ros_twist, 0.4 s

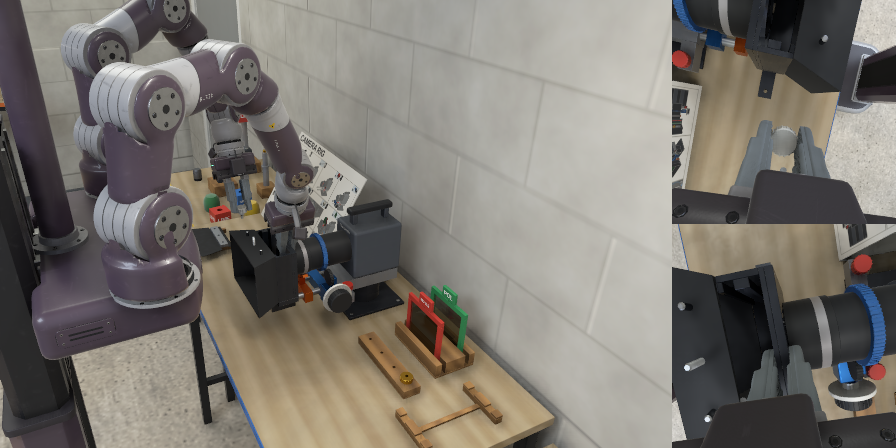R 369 70 211, 2 34 -94, 100 -1 2, 12. L 322 234 243, 1 -34 -94, -100 -3 0, 23. Base. Camera -12 -923 823, 40 79 -47, 89 -45 1

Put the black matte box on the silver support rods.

right_twist: {linear: {x: 0.023, y: -0.001, z: 0.000}, angular: {x: 0.01, y: -0.01, z: -0.02}}
right_gripper: {position: 0.000}
left_twist: {linear: {x: -0.001, y: 0.000, z: 0.000}, angular: {x: 0.00, y: 0.00, z: 0.00}}
left_gripper: {position: 0.015}
cmd_vel: {linear: {x: 0.000, y: 0.000}, angular: {z: 0.000}}
